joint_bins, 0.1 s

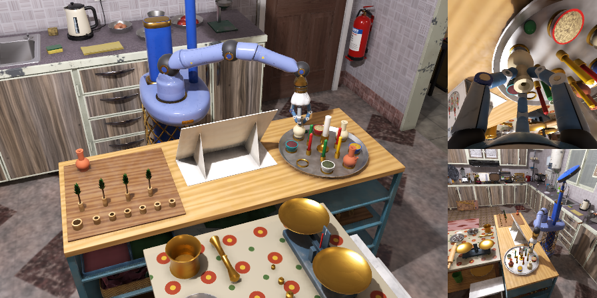R joints -51 63 13 45 -21 68 38, 460 528 100, 16 1 -99, 89 42 15, 18, tips 0 -18 146, 15 9 147, -14 8 146. Torso joints 590. Base. Camera 1942 -368 1176, -76 26 -59, 33 95 0

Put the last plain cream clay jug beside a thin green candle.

130 130 130 124 130 131 125 6 128 128 128 128 128 128 128 128 128 128 128 128 128
